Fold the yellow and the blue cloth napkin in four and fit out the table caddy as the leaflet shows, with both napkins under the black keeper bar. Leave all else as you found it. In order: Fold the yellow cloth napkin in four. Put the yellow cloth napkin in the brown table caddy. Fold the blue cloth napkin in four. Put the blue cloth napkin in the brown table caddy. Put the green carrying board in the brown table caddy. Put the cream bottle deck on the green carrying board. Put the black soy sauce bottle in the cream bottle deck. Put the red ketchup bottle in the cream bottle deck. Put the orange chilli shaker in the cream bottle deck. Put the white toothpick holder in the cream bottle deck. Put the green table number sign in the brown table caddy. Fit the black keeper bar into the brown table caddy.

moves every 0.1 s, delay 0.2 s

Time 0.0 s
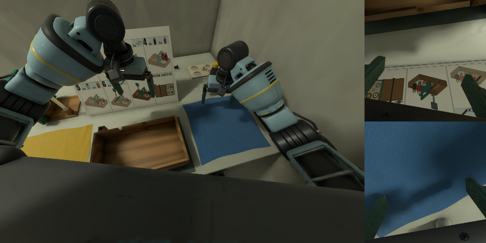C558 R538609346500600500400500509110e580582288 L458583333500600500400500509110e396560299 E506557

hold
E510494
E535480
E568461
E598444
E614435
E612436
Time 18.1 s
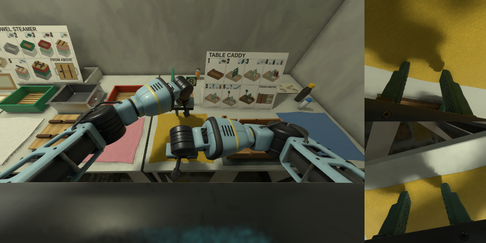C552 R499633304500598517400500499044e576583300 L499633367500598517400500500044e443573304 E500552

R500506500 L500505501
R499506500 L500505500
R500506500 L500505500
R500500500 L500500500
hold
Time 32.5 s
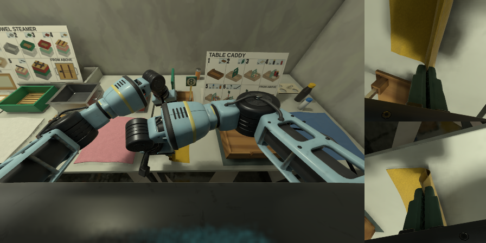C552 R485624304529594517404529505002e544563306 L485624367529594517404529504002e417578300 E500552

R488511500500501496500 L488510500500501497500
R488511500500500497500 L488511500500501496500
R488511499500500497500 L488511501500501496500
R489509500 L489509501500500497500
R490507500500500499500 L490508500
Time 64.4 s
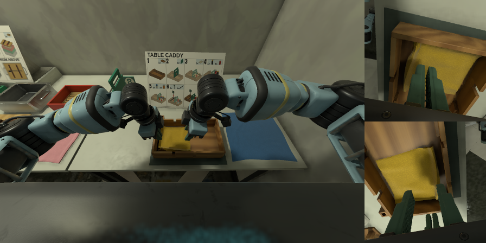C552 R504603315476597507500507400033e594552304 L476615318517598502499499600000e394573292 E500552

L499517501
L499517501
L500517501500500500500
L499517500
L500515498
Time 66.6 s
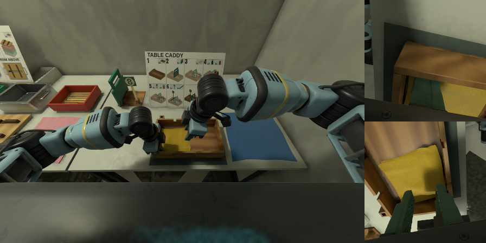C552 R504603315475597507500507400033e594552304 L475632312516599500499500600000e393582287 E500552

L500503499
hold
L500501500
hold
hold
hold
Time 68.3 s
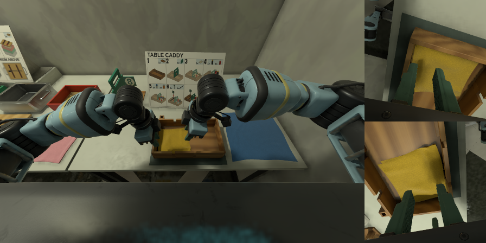C552 R504602315475597507500507400033e594552304 L473607312519598500487503599028e391571290 E500552

L498487501499497499500
hold
L500498500500499500500
L500500500
hold
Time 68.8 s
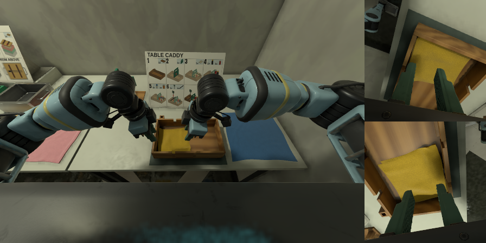C552 R504603315475597507500507400033e594552304 L472602313520598500483504598028e390569291 E500552

hold
R500500501500501499500 L500501503500497500500
R501500502499502499504 L500500507500493500504
R502500504499504499500 L501500511500488500500
R503500505499505499500 L501499514500485500500
R503500505499505499500 L501499515500483501500
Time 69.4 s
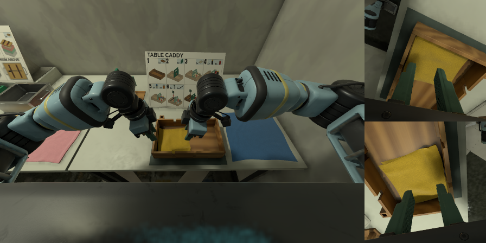C552 R504602316477597507498507400037e594552304 L472602315520598501475504597032e390569291 E500552

R503500505499505498500 L500499516500483501500
R503500505499506498500 L500500516500483500500
R502500505499506498503 L499500516500483500500
R502500506499505499500 L499499515500484500500
R503500506499505499497 L500499515500484500504
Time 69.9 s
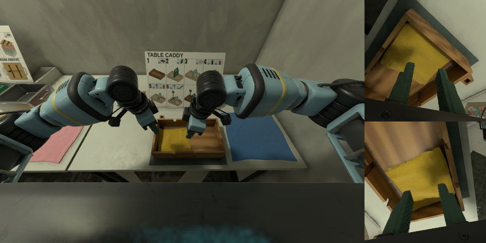C552 R506603319480598507487505401039e593552304 L472602323518598507446504584032e393569293 E500552

R504500505499506498500 L501499515500483501500
R503500505499506498500 L500499515500483501500
R503500506499505499500 L499500515501483500500
R503500506499505499500 L499500515501483500500
R502499505499506498500 L499500515500483501500
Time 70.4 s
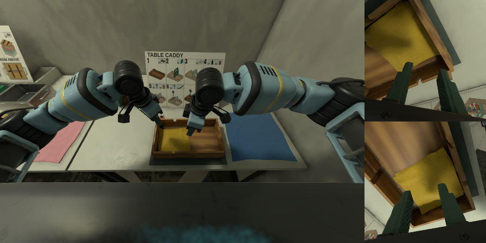C552 R507603322484598507477503403037e592551305 L472601331514598512423503563036e396569295 E500552

R502499505498506498504 L500499515500484501500e507495505
R503500504498505499500 L499500515500484500500
R503500504499505499500 L499500515500483500500
R503500505499505498500 L499500515500483501500
R502500505499505498500 L499498515501484501505
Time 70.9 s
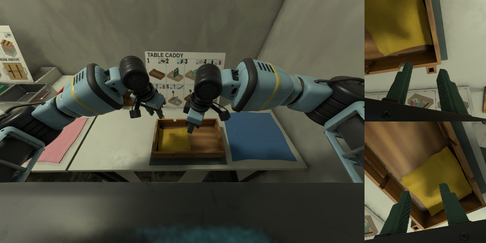C552 R509603324487599506468501405041e591551305 L471602340509598516407503536036e400568297 E500552

R502500505499506498500 L499499515500484500500
R502500505499506498500 L499499515500483500500
R502500505499505499500 L499498515500483500500
R503500505499505499500 L499498514501483501500
R503500505499506499500 L499499514501483501500
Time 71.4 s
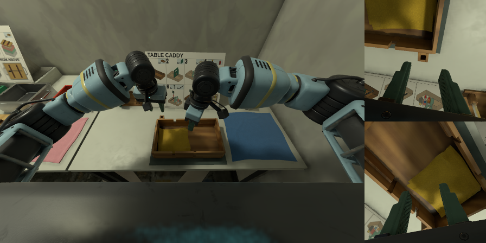C552 R510602327491599505458501409041e590550306 L471601348503598518400502505041e406567300 E500552

R503500504499506498500 L499499514500484500500
R502500504499505498500 L499499514500484500500
R502500505499505498504 L500499514500483501500
R502500505499505499500 L500500514500483501500
R503500505499505499500 L500500514500483500504
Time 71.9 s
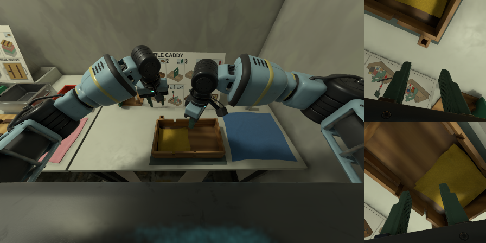C552 R511602330494600504449501414041e588550306 L470600356496598518404501473041e412566303 E500552

R503500505498506498500e498496501 L499499515501484500500
R502500505498506498500 L499499515501484501500
R502500505499505499500 L500499514500483501500e514492505
R503500504499505499500 L500499514500483500500
R504499505499505498503 L500498513500485500500
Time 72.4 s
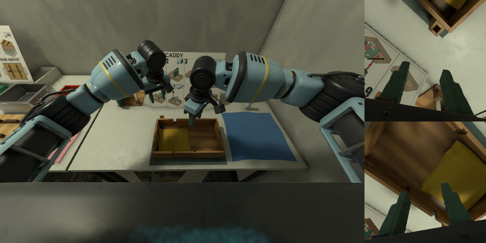C552 R513602332497600501440500420045e587549307 L470600364490598515417500444045e420563306 E500552

R502499504499504498500 L499499511500488500503
R501500503500503499496 L500499508501491500500
R501501502500502500500 L500499505501493500496
hold
L500500501
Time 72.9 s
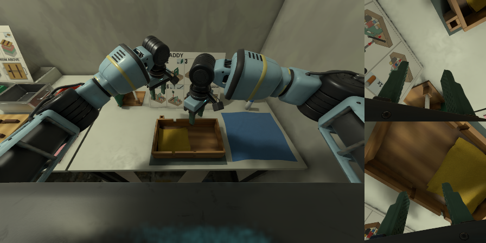C552 R514602334500600500434500424044e586548307 L470599369486598513432500426047e426561307 E500552

hold
hold
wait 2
B500500497
B501501490
B503502479
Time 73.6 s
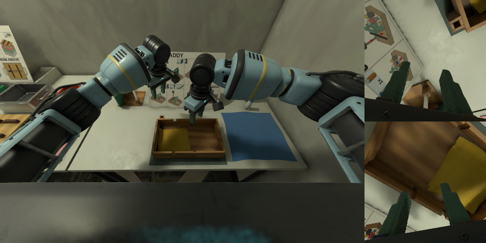C552 R514602334500600500434500425044e586548307 L470599370486598513434500425044e426561307 E500552

B505504468
B507505458
B508506449
B509507441
B509508433
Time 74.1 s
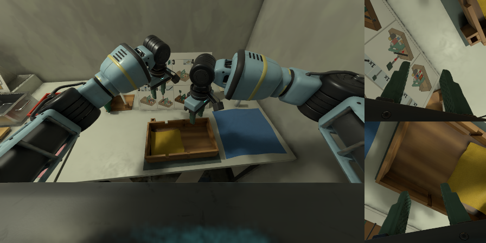C552 R514602334500600500434500425044e586548307 L470599370486598513434500425044e426561307 E500552

B510509428
B511509424
R500500500 B512509422
B512509421
B512509422
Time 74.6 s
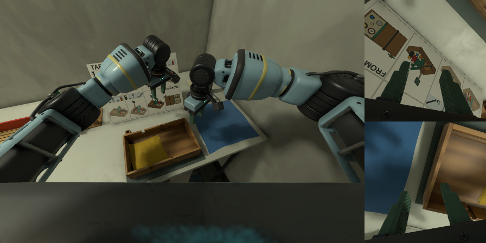C552 R514602334500600500434500425044e586548307 L470599370486598513434500425044e426561307 E500552

B511509424
B510509428
B510508434
B509507441
B508506449
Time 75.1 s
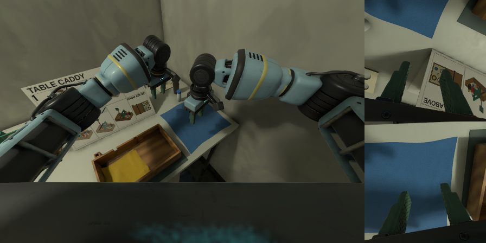C552 R514602334500600500434500425044e586548307 L470599370486598513434500425044e426561307 E500552

B506505458
B504504468
B503502478
B502501489
hold
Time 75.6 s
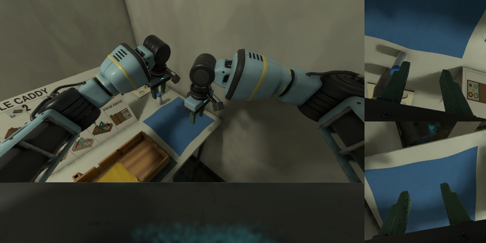C552 R514602334500600500434500425044e586548307 L470599370486598513434500425044e426561307 E500552

hold
hold
hold
hold
R500506501 L500506503
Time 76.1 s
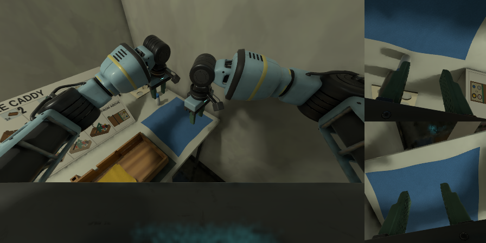C552 R514602334500600500434500425044e586548307 L470599370486598513434500425044e426561307 E500552

R500513502 L500514506
R500522505 L502522509
R500526507 L503526511
R501529505500501500500 L502529512
R501529503 L500530511
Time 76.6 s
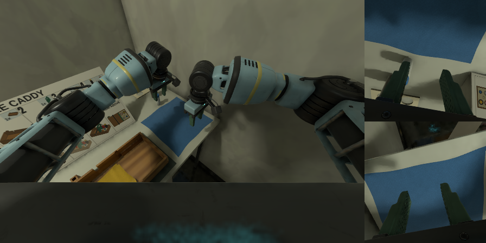C552 R514611336500600500434500425044e585553307 L470608373486598512434500425044e430564307 E500552

R501528502 L499530508
R500527501 L498531505
R499527501e496510499 L498532503
R499527501 L499530502
R499520500 L500523502
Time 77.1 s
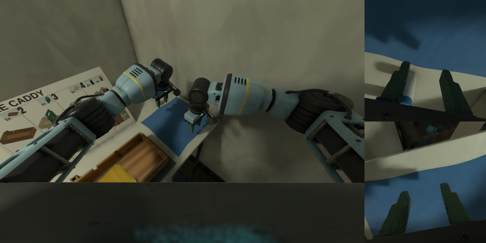C552 R514628338500600500434500425044e584561306 L470627377486598512434500425044e435569306 E500552

R500513499 L499515501
R500505500 L500507500
hold
hold
hold
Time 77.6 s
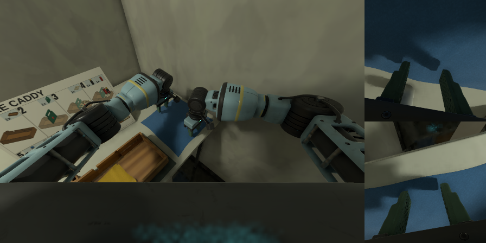C552 R514632337500600500434500425044e583564306 L470632378486598513434500425044e438572305 E500552

hold
R500501500 L500502500
R500503500 L500504500
R500505500500500499500 L500505500
R500506500 L500505500500500501500
R499506500 L499506500
R500505501 L499506500
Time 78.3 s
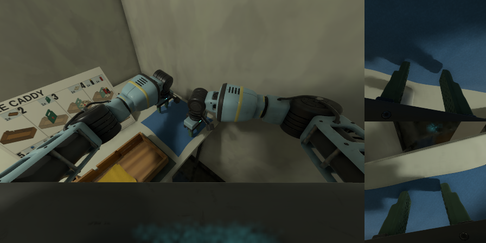C552 R514634337500600500434500425044e582564306 L469634378486598513434500425044e438573304 E500552

R500505501 L499506500
R500505500 L499506500
R500499500 L500500500
R500499500
hold
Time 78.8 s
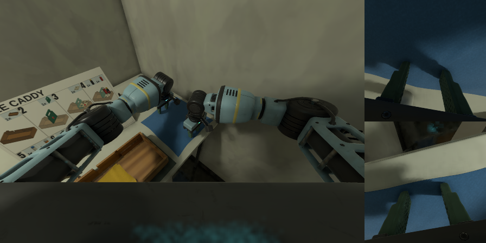C552 R514636338500600500434500425044e582566306 L469636378485598513434500425044e439573305 E500552

L499500500
hold
hold
hold
R500501500 L500501500
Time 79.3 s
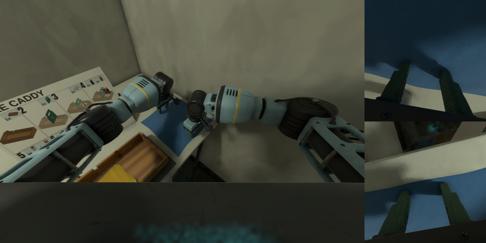C552 R514636338501600500434500425044e582565305 L469636378485598513434500425044e439573304 E500552

R500503500 L499503500
R500504500 L499504500
R500505500
hold
R500504500500500500495 L499505500500500500495
hold
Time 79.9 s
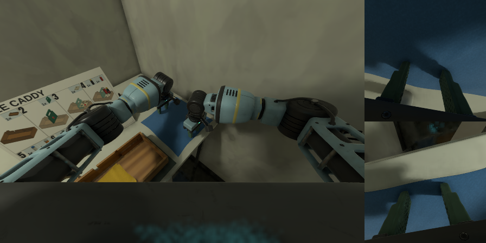C552 R514636338500600500434500425044e582566306 L469636378485598513434500425044e439573305 E500552

R500503500 L499504500
hold
hold
L499503500
R500503500500500500495 L499503500499500500495
hold
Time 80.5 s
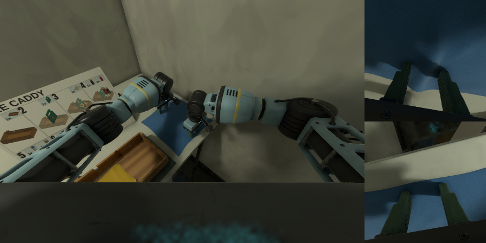C552 R514636338500600500434500425039e582566306 L469636378485598513434500425039e439573305 E500552

hold
hold
R501503500500500499496 L500503500500500500496
L500504500
R500504500500500500495 L499504500500500500495
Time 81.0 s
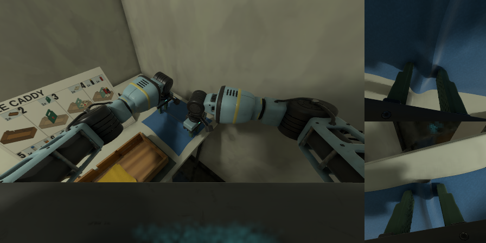C552 R514636338500600500434500425030e582566306 L469636378486598513434500425030e439573305 E500552

hold
R501504501500500500496 L499504500500500500496
hold
R501503500500501500495 L500504500499500500495
hold
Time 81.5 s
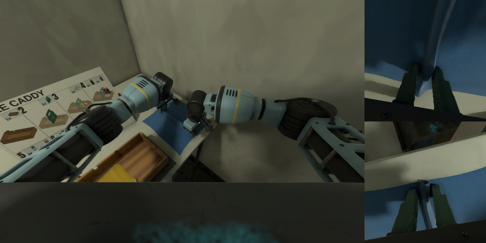C552 R514636338500600500434500425021e582566306 L469636378486598513433500425021e439574305 E500552

R501504500500500500496 L500504501500500501496
hold
R501504500500500499496 L499503500500500500497
hold
L499504500
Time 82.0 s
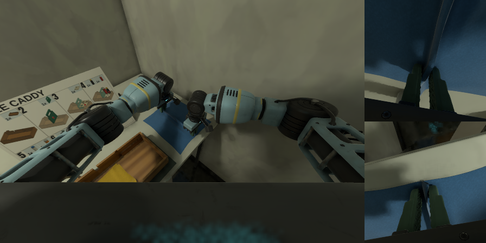C552 R514636338500600500433500426008e582566306 L469636378485598513433500425009e439573305 E500552

hold
hold
hold
hold
hold
hold
hold
hold
hold
hold
hold
hold
hold
hold
L499505500
hold
L499504500
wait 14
L499505500
hold
L499504500
hold
hold
hold
hold
hold
hold
hold
hold
hold
L499505500
hold
L499504500
hold
R501504501500500500497 L499504500500500500497
hold
hold
R500504500500500500505
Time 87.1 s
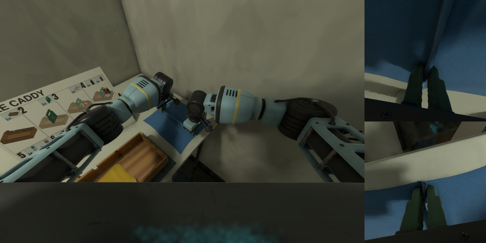C552 R514636338500600500433501426002e582566306 L469636378486598513433500425005e439574304 E500552

R500504500500500500495
L499505500499500500490
hold
L500504500
hold
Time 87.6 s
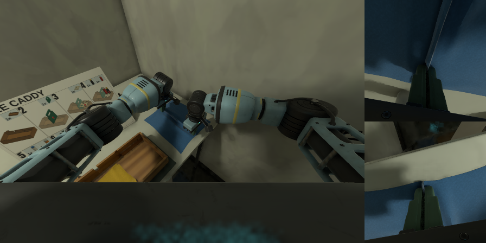C552 R514636338500600501433501426002e582566306 L469636378486598513433500425002e439573305 E500552

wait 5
R501499499 L499500500
R501493499 L499494500
R500485500 L499486499
R500480500499500500500 L500480499
R499479499 L500479498
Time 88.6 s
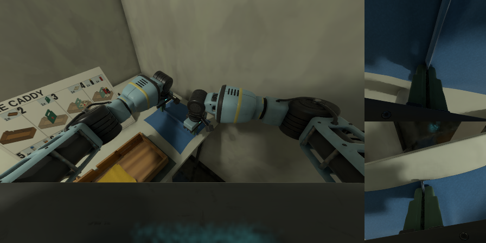C552 R514633337500600501433501426002e583564305 L469632377486598512433500425002e437573304 E500552

R499480498 L500480499
R499479498 L499480498
R499479497 L499480497
R499480497 L498480496
R499481497 L497480496
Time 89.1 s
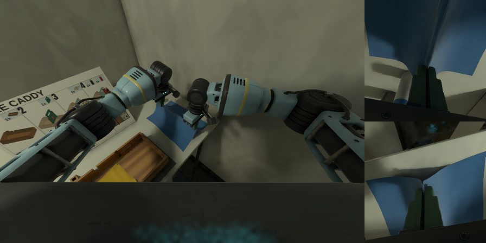C552 R513621336500600500433500425002e584559306 L469621377486598513433500425002e434569306 E500552

R499481495e501487502 L497480496
R499480495 L498480496
R499480496 L499480496
R499480496 L500479496e495489502
R499480496 L499479496
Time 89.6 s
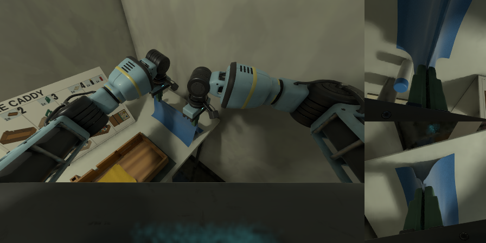C552 R513610334500600500433500425002e585553307 L468610374486598513433500425002e429566306 E500552

R499479497 L499479496
R499479497 L499480495
R499478496 L499480495
R499479496 L499480495
R499480496 L499479495
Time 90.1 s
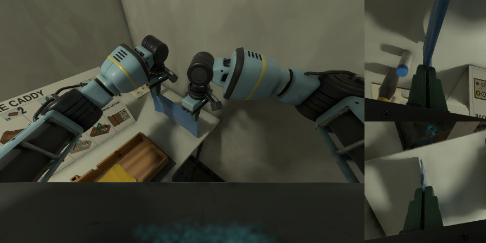C552 R512598332500600500433500425002e585547307 L467598372486598513433500425002e427561307 E500552

R499480496 L499479496e495486502
R499480495 L498480496e493481502
R498481496 L498482497e494481501
R498483497 L499484497e495482501
R500489498 L500489498
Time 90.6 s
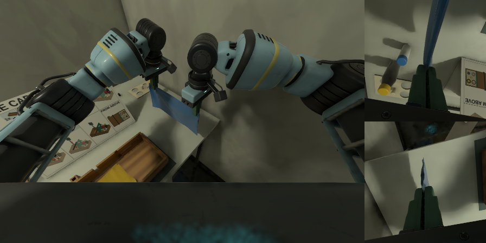C552 R512587330500600500433500425002e585542307 L466587370486598513433500425002e424553308 E500552

R500493499 L500493499500499500500e497491501
R500496500 L500496500
hold
hold
R500500500
